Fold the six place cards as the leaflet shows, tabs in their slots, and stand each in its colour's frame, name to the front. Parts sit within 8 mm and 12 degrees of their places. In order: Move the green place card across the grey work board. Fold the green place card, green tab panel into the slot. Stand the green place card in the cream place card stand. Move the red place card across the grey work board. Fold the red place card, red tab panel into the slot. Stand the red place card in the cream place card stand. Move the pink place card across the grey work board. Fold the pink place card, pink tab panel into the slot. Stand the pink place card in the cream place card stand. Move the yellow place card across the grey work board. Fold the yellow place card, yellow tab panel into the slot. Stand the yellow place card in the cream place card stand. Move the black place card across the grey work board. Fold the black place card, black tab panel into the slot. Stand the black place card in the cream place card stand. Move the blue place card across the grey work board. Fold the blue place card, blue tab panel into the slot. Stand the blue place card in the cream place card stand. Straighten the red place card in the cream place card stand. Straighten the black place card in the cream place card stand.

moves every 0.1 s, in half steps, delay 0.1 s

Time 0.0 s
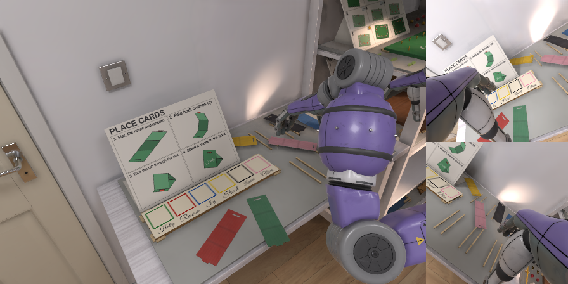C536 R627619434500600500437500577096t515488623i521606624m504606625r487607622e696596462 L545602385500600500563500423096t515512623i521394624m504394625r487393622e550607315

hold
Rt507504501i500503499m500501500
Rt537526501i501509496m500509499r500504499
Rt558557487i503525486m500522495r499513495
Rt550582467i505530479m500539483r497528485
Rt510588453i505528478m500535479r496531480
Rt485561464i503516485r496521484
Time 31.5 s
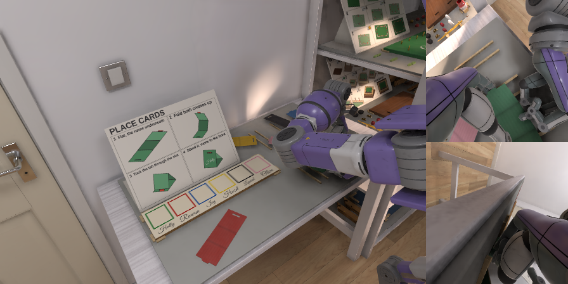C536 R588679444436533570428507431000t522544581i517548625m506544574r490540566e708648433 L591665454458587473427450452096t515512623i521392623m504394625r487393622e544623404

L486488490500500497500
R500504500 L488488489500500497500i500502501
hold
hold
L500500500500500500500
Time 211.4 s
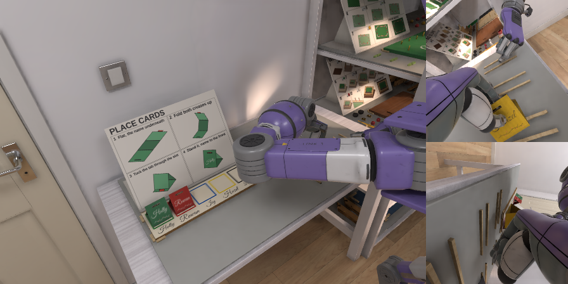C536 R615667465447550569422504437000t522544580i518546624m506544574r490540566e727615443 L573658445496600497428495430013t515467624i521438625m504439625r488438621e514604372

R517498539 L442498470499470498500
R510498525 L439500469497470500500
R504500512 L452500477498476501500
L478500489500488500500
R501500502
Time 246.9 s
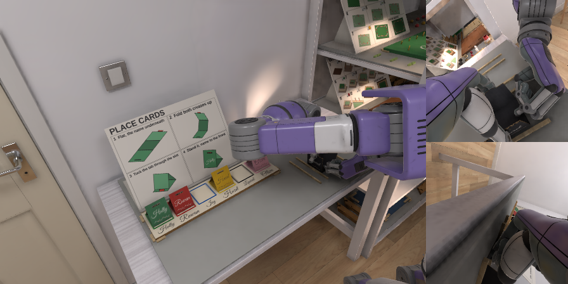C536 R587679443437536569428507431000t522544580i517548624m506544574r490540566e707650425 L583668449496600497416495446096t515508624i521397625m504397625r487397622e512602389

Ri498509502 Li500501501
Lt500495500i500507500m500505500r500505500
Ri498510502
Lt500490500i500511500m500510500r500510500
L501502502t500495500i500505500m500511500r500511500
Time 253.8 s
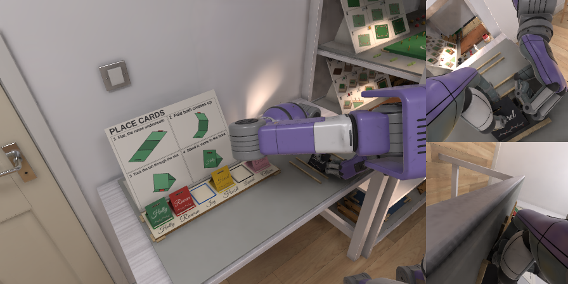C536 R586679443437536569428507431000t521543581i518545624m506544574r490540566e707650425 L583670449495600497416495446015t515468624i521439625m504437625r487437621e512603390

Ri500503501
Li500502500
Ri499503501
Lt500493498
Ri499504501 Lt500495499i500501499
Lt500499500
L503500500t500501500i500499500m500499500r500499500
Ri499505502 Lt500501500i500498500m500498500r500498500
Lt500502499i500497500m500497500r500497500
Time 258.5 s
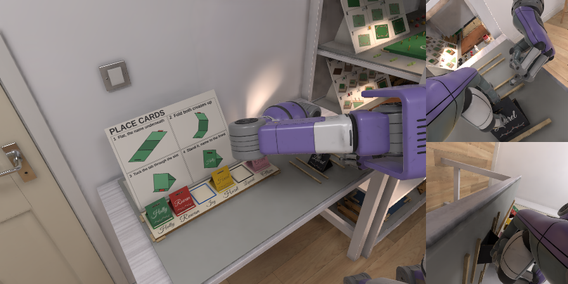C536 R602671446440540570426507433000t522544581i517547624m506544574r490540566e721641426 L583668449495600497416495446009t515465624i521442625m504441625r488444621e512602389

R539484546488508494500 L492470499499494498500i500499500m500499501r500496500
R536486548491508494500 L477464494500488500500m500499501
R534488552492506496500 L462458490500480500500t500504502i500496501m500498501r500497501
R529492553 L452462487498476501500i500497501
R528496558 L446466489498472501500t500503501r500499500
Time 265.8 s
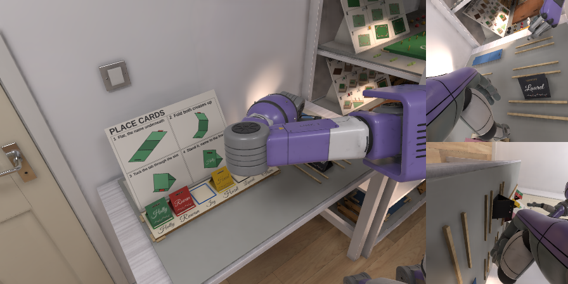C536 R619666473448550569422504438000t522544581i517547624m506544574r490540566e730612440 L559652445497600495457495410046t515483624i521423625m504422626r487422621e509589363

L563506510500532500500
L560506509500532500500
L556506507500530500500
L551512506502530499500
L546520507502526499500e505512545
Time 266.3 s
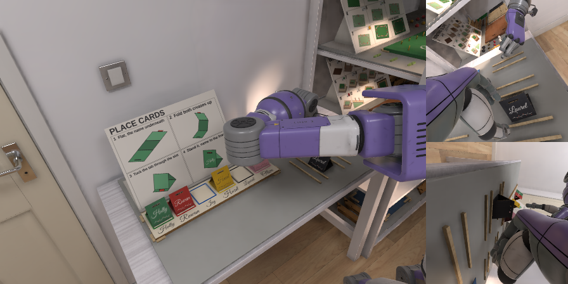C536 R619666473448550569422504438000t522544581i517547624m506544574r490540566e730612440 L574653447496600496434494425046t515483624i521423625m504422626r487422621e509595377

L538530505499520498500
L531536505500516500500
L522540504500512500500
L512536506500508500500
L503532505
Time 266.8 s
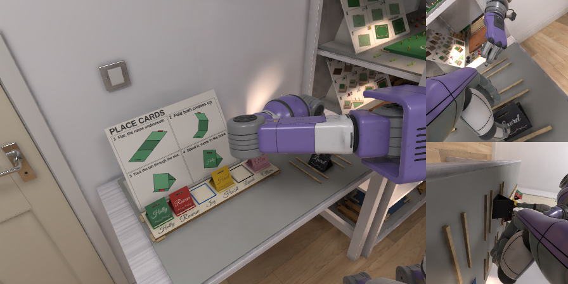C536 R619666473448550569422504438000t522544581i517547624m506544574r490540566e730612440 L584662448496600497421495439046t515483624i521423625m504422626r487422621e511599388

L501528502
L500526500
L497524500
L497516500
L497508500
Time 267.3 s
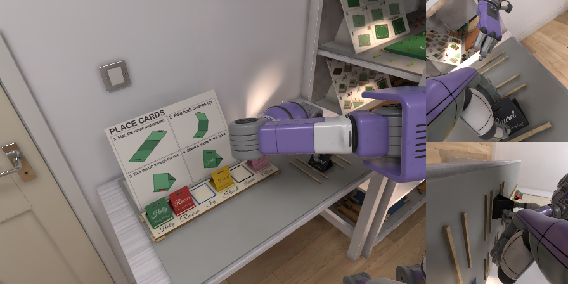C536 R619666473448550569422504438000t522544581i517547624m506544574r490540566e730612440 L584670449496600496420494440046t515483624i521423625m504422626r487422621e512602389

L498504501
hold
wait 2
Lt500494500i500505500m500506500r500505500
Lt500488500i500511500m500512500r500511500
Lt500488500i500512500m500513500r500512500
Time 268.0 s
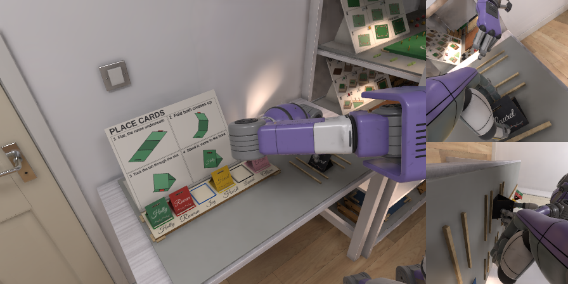C536 R619666473448550569422504438000t522544581i517547624m506544574r490540566e730612440 L583670449496600497420494440044t515482624i521424625m504424626r487423621e512603389

Lt500489500i500512500m500513499r500512500
Lt500490500i500511500m500506499r500511500
Lt500497500i500505500m500506500r500505500
Lt500499499i500501499m500501499r500505500
Lt500495497i500503498m500502499
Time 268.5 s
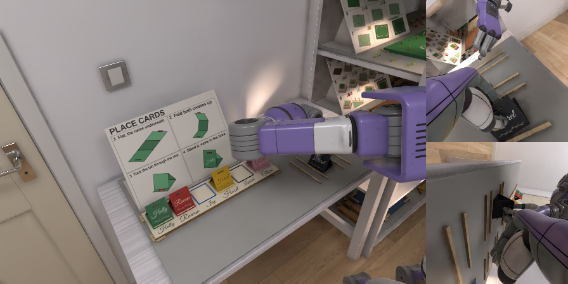C536 R619666473448550569422504438000t522544581i517547624m506544574r490540566e730612440 L583670449496600497420495440017t515470625i521438626m504438626r487441622e512603389

Lt501493498
Lt501492498m500502499
hold
Lt500493498i499503499m500503499r500502499
hold
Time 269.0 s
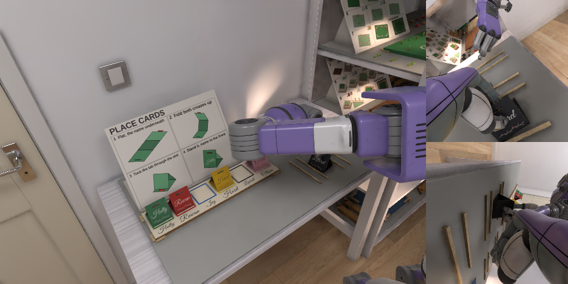C536 R619666473448550569422504438000t522544581i517547624m506544574r490540566e730612440 L583670449496600497420495440016t515470624i521439625m504439625r487442622e512603389

hold
hold
L500498500
L500496500
L500494500
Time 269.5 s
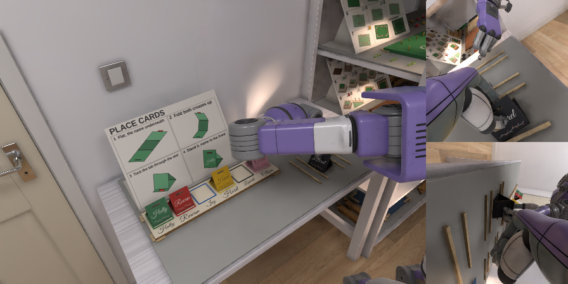C536 R619666473448550569422504438000t522544581i517547624m506544574r490540566e730612440 L583670449496600497420495440016t515469624i521439625m504439625r487443621e512603389

L500490500
L500490500t500495499
L500490500
L500492500i500503499
hold
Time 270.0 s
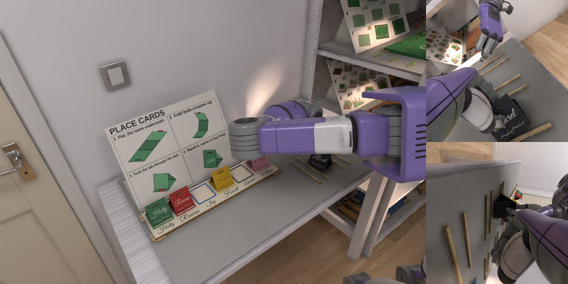C536 R619666473448550569422504438000t522544581i517547624m506544574r490540566e730612440 L583668449496600497421495440013t515468624i521439625m504440625r487444621e511602389

L502498499
hold
hold
Lt499495499
hold
L497498500i500503500
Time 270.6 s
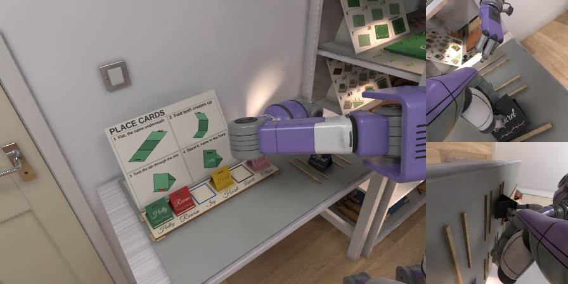C536 R619666473448550569422504438000t522544581i517547624m506544574r490540566e730612440 L583667449496600497420495440013t515468624i521439625m504440625r487444621e511602389

L496496498
L492490496i500504500
L487484495i500504499m500502500
L475482493502496499500t500495499i500504499
L460482489502490499500t500494499
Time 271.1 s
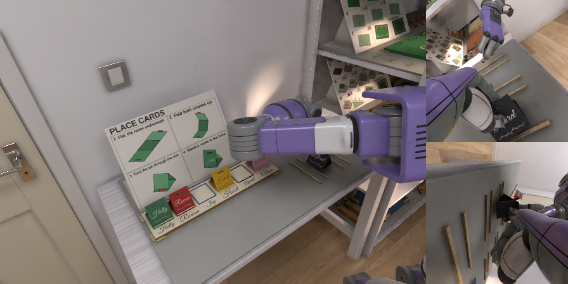C536 R619666473448550569422504438000t522544581i517547624m506544574r490540566e730612440 L582666448496600497420495440012t515467624i521440626m504440625r487444621e511600387

L447486483503484498500i500504499
L437490480505478497500m501502500
L431494478505474497500t500493498m501503499
L424494475505474497500
L426494474505474497500
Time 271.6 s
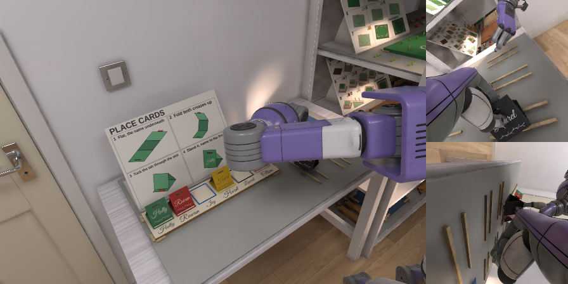C536 R619666473447550569422504438000t522544581i517547624m506544574r490540566e730612440 L567662444498600500432499427012t515467624i521441625m504441626r487444621e508594369

L432496476503474498500
L439496479502474499500
L445498480502474499500
L451500483500474500500
L456500482500472500500
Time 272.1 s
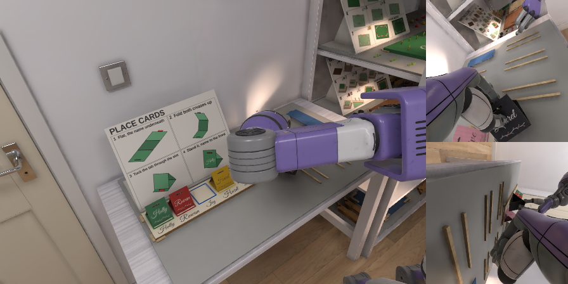C536 R619666473447550569422504438000t522544581i517547624m506544574r490540566e730612440 L549660438500600503452503413011t515467624i521441625m504441625r487444621e511586352

L459500483500472500500
L457500481500472500500
L454500479498472501500e513492466
L452500480500472500500t501493498i500505498
L453500484500472500500
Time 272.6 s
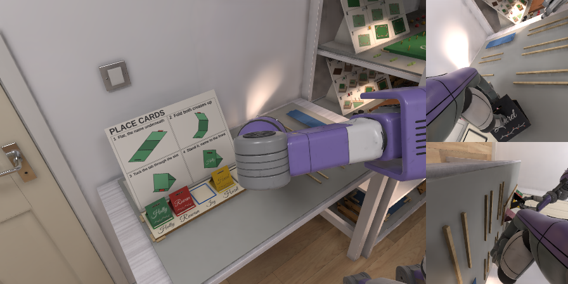C536 R619666473448550569422504438000t522544581i517547624m506544574r490540566e730612440 L538660433500600503473503404011t515467624i521441625m504441625r487444621e514582343

L455500485500472500500
L456500486501474502500
L457500484501474502500
L461500486498472501500
L465500492500472500500e506516484
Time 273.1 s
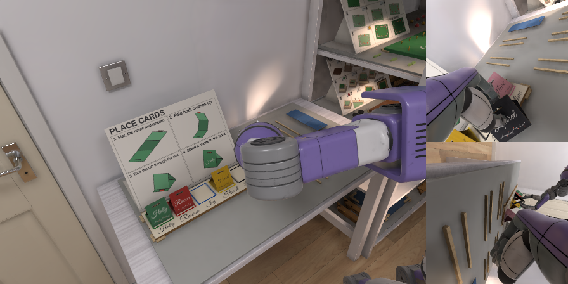C536 R619666473448550569422504438000t522544581i517547624m506544574r490540566e730612440 L526660429499600503499503400011t515467624i521441625m504441625r487444621e517580336

L474500498500472500500
L482500503500472500500
L486500505498474501500
L488500504498476501500
L490500502500480500500
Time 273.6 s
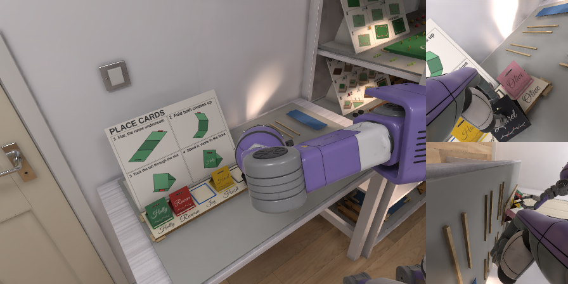C536 R619666473448550569422504438000t522544581i517547624m506544574r490540566e730612440 L518660428498600502528503404011t515467624i521441625m504441625r487444621e517585334

L494500502500488500500
L498500501500494500500
hold
L500500500
hold
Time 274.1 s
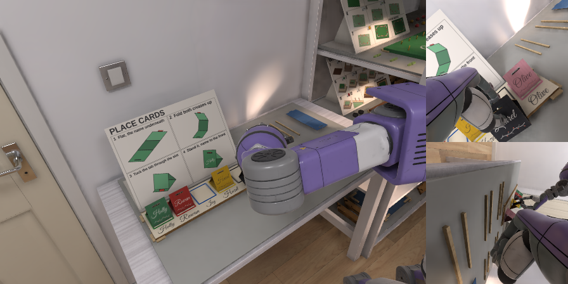C536 R619666473448550569422504438000t522544581i517547624m506544574r490540566e730612440 L516660428498600502538503407011t515467624i521441625m504441625r487444621e517586335

hold
L498500501501498502500
L495500503501496502500
L494500509501490502500
L492502513502484503500
L490506517502484503500
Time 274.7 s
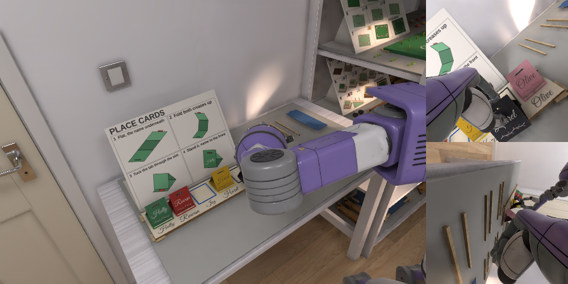C536 R619666473448550569422504438000t522544581i517547624m506544574r490540566e730612440 L515660430497600503543504410011t515467624i521441625m504441625r487444621e516587335

L486506522501488502500
L483508524501492502500
L481508525
L481506528
L483506529t502493498i500504499m499503499
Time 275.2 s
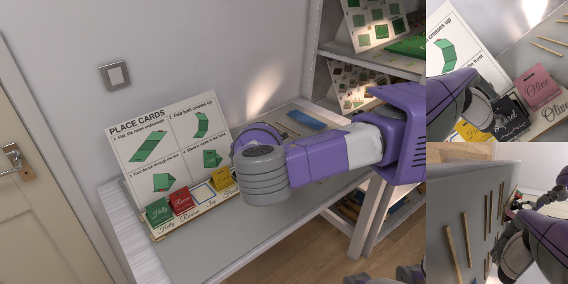C536 R619666473448550569422504438000t522544581i517547624m506544574r490540566e730612440 L511662436495600504550506414011t515467624i521441625m504441625r487444621e514589342

L486508522
L490508517
L495510511
L496512505
L498510504
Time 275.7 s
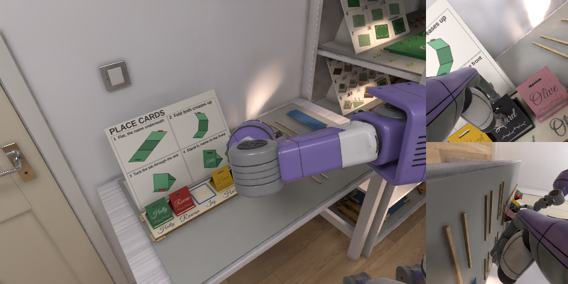C536 R619666473448550569422504438000t522544581i517547624m506544574r490540566e730612440 L508665441495600504550506413010t516467624i521441625m503442625r487444621e511590348

L500508503
hold
L499502498
hold
Lt499493499m501501500
hold
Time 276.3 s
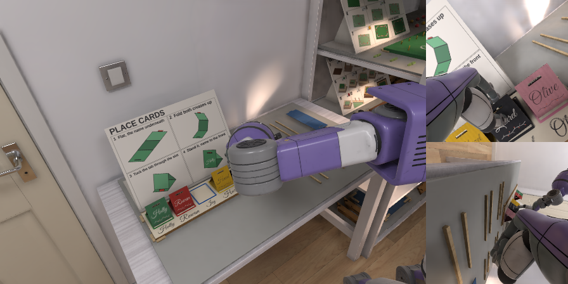C536 R619666473448550569422504438000t522544581i517547624m506544574r490540566e730612440 L508666441495600504550506413010t516467624i521441625m504442625r487444621e511590349

hold
Lt500495498i500504499
Lt500499500i500501500m500501500
Lt500501500i500499500m499500500r500499500
Lt500502500i500499500m500499500r500498500
Lt500502500i500498500m500497500r500497500
Lt500503500i500497500m500497500r500497500
Lt500506500i500494500m500493500r500493500
Lt499510500i500489500m500488500r500487501
Lt499513500i500486500m500485500r500486501
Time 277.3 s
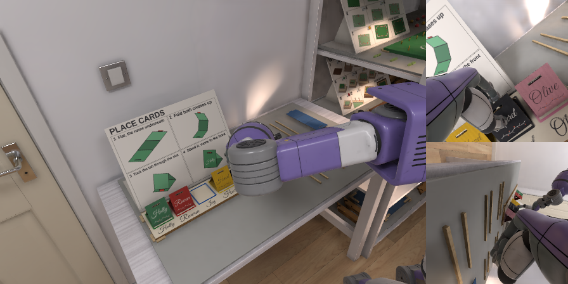C536 R619666473448550569422504438000t522544581i517547624m506544574r490540566e730612440 L508666441495600504550506414017t516470625i522437626m504439626r487441621e511590349

Lr500488500
Li499495500r500492500
hold
hold
hold
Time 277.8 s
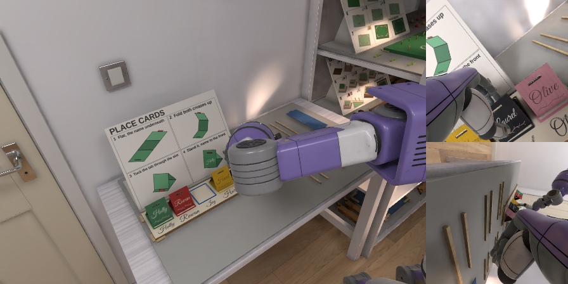C536 R619666473448550569422504438000t522544581i517547624m506544574r490540566e730612440 L508666441495600504550506413046t515484625i521423626m504423626r487422622e511590349

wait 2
L500496500
L500488500
L502476499
L502466499e504504485
L502460499
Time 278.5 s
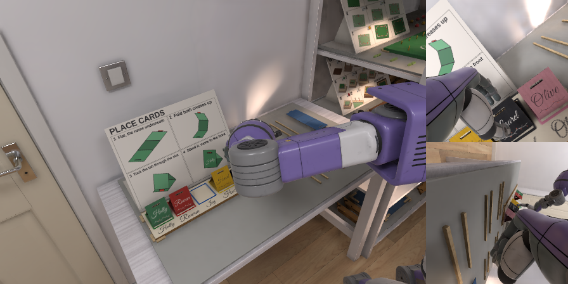C536 R619666473448550569422504438000t522544581i517547624m506544574r490540566e730612440 L508663441495600504550506413046t515484625i521423626m504423626r487422622e512590348

L506460501t500501500i500499500m500499500r500499500
L517464507497506500500
L528468519496514498500
L542474536495522496500t500503500i500497500m500497500r500497500
L554480550494528495500t500502500i500498500m500498500r500498500
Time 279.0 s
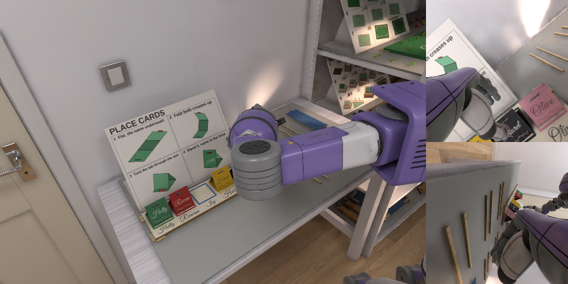C536 R619666473448550569422504438000t522544581i517547624m506544574r490540566e730612440 L513653444496600502544504410048t515485625i521422626m504422626r487421622e512590347

L560484558494532495500t500504500i500496500m500496500r500496500
L561490560495532493500t500502500i500498500m500498500r500498500
L562494561498532497500t500503500i500497500m500497500r500497500
L563498563499534498500
L559504561502532499500
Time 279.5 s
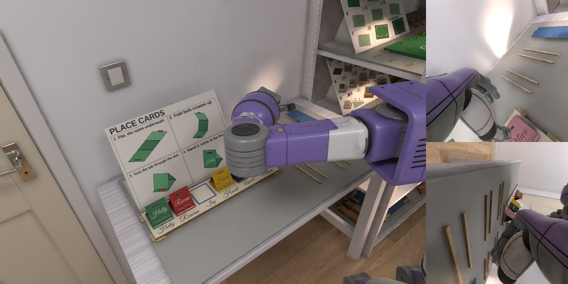C536 R619666473448550569422504438000t522544581i517547624m506544574r490540566e730612440 L530650459500600498515498401056t515489625i521418626m504417626r487417622e509591364

L558508559502532499500
L557508560502534499500
L555508562502534499500
L557510560502532499500
L562512557503534500500e517504573
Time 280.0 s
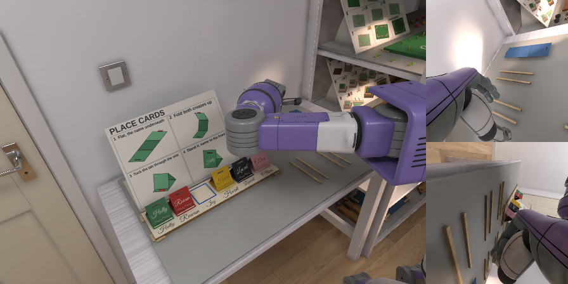C536 R619666473448550569422504438000t522544581i517547624m506544574r490540566e730612440 L544651474501600499487499401058t515489625i521417626m504417626r487416622e509593383

L563512559503534500500
L561510560503532500500
L559514561500532500500
L558516562500532500500
L558520562502532499500
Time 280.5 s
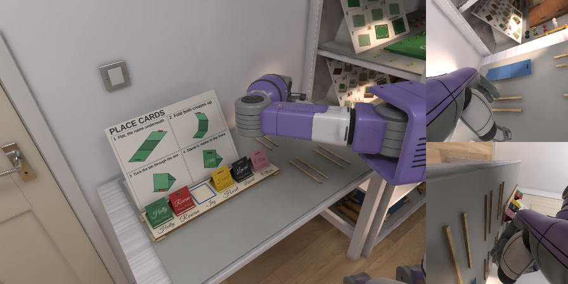C536 R619666473448550569422504438000t522544581i517547624m506544574r490540566e730612440 L562655492500600499454499411058t515489625i521417626m504417626r487416622e516595404

L560524565502532499500
L561524567502532499500e559520578
L565526569503532500500
L564524567503532500500
L559522564502530499500
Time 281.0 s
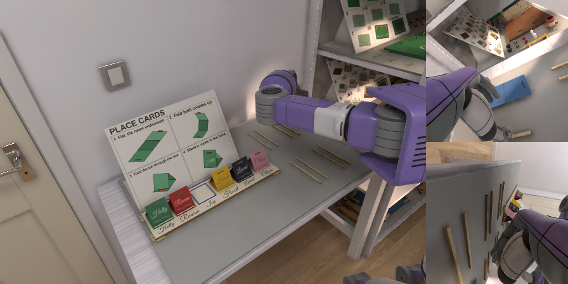C536 R619666473448550569422504438000t522544581i517547624m506544574r490540566e730612440 L579662510501600500429500429058t515489625i521417626m504417626r487416622e532601425

L553528558503526500500
L543534551503522500500
L528534537503514500500
L518534522501506502500
L508530511
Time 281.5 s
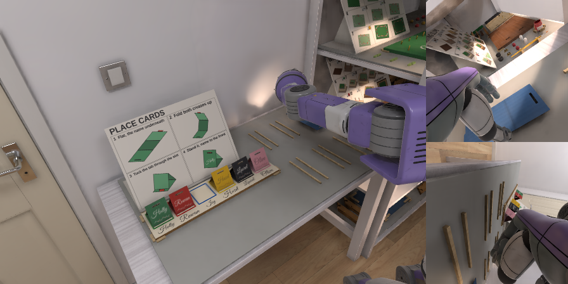C536 R619666473448550569422504438000t522544581i517547624m506544574r490540566e730612440 L591670523501600500416501445058t515489625i521417626m504417626r487416622e557609441

L503526505
L500516503
L501508502
hold
hold
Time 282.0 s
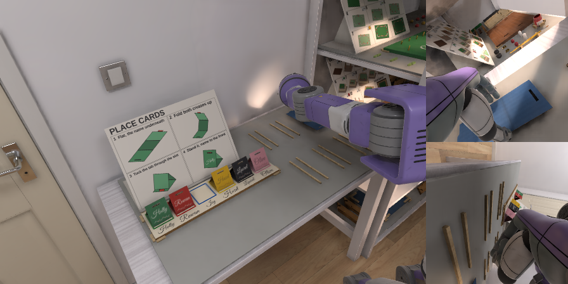C536 R619666473448550569422504438000t522544581i517547624m506544574r490540566e730612440 L592675524501600500416501445058t515489625i521417626m504417626r487416622e564611442

hold
L500504500
L500508500
L502508499
L502506499
L500504500
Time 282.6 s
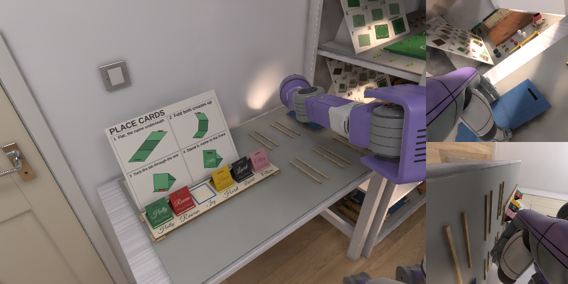C536 R619666473448550569422504438000t522544581i517547624m506544574r490540566e730612440 L592676524501600500416501445058t515489625i521417626m504417626r487416622e565612442

L500504500
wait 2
Lt500494500i500505500m500505500r500505500
Lt500490500i500510500
Lt500495500i500505500r500505500
Lt500496500i500505500m500501500r500505500
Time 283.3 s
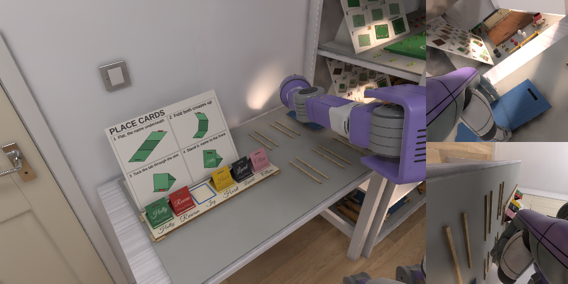C536 R619666473448550569422504438000t522544581i517547624m506544574r490540566e730612440 L593676524501600501416501445053t515487625i521421626m504418626r487420622e565612442

Lt500499500i500502500m500501500r500506500
Lt501495499i500504499m500502499
Lt501493499i500505499m500503499
hold
hold
L499502498
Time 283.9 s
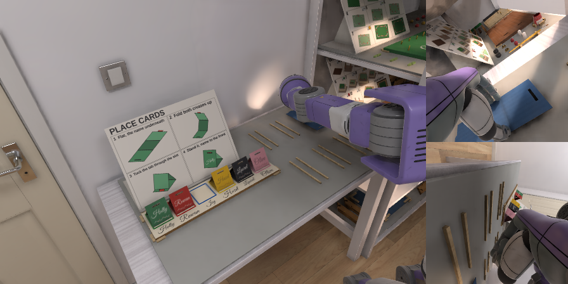C536 R619666473448550569422504438000t522544581i517547624m506544574r490540566e730612440 L593676524501600501416501445050t515485624i521422625m504419625r487427622e565612442

L500500500
L500498500
L500494500
L499488498
L498486494
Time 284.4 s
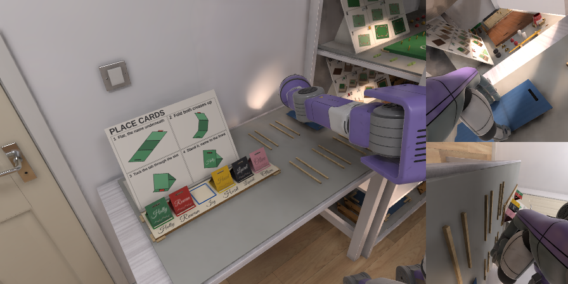C536 R619666473448550569422504438000t522544581i517547624m506544574r490540566e730612440 L593676524501600500416501445050t515486625i521422625m504419625r487427622e564612442

L496486491
L496486491
L497488492
L498492497
L499496498
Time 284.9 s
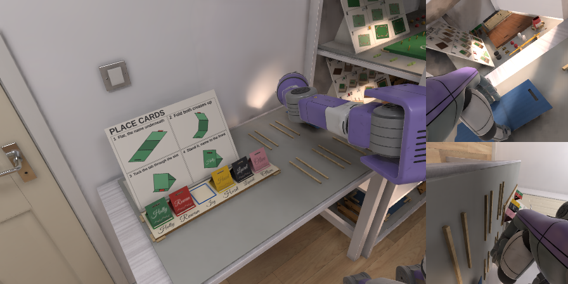C536 R619666473448550569422504438000t522544581i517547624m506544574r490540566e730612440 L592672522501600500416501445050t515486625i521422625m504419625r487427622e558610440

Le500492500
L500498500
hold
hold
L497500495500502500500
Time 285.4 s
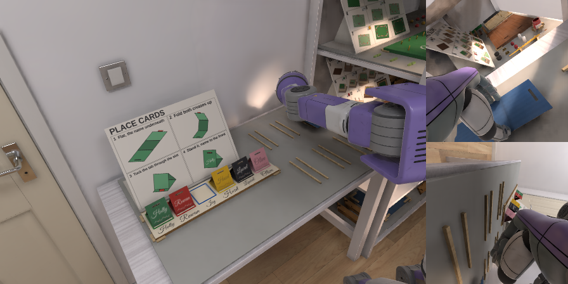C536 R619666473448550569422504438000t522544581i517547624m506544574r490540566e730612440 L592671522501600500416501445050t515486625i521422625m504419625r487427622e558609440

L491500487500506500500
L482498471500514500500
L477496457500520500500
L470496450500522500500
L469498448499524498500
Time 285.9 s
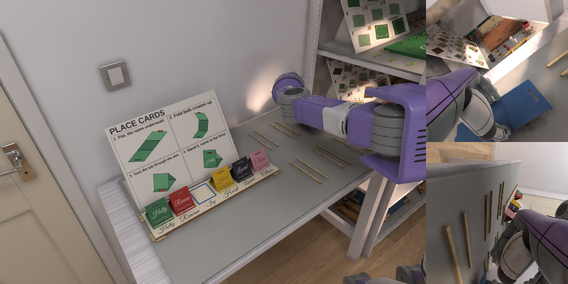C536 R619666473447550569422504438000t522544581i517547624m506544574r490540566e730612440 L588671516500600501412501453050t515486625i521422625m504419625r487427622e551609437

L468498447497524500500
L465498446498524501500
L464498445500524500500e458494471
L466500444498524501500
L471500445498526501500
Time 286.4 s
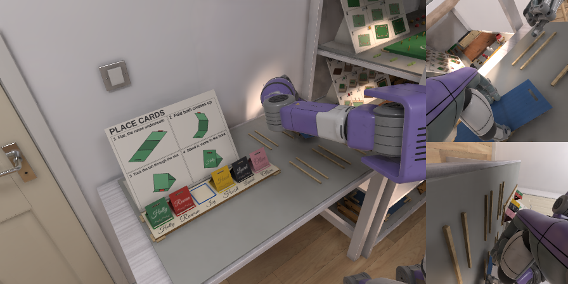C536 R619666473447550569422504438000t522544581i517547624m506544574r490540566e730612440 L579670502500600501403501474050t515486625i521422625m504419625r487427622e538609429

L478498447499528498500
L485500450497528500500
L490500451498530501500
L494500456500530500500
L496502459499530498500
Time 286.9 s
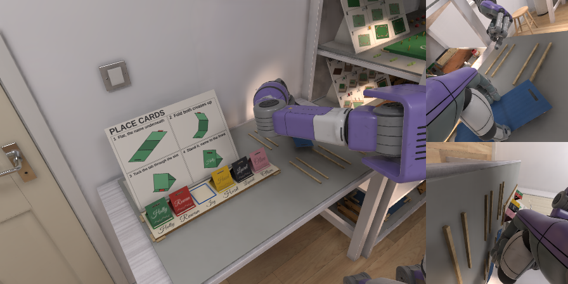C536 R619666473448550569422504438000t522544581i517547624m506544574r490540566e730612440 L573670487500600500400500500050t515486625i521422625m504419625r487427622e531609422

L495502455497530500500
L494502453498530501500e485492486
L494502453500530500500
L494500453500530500500
L495500455498530501500
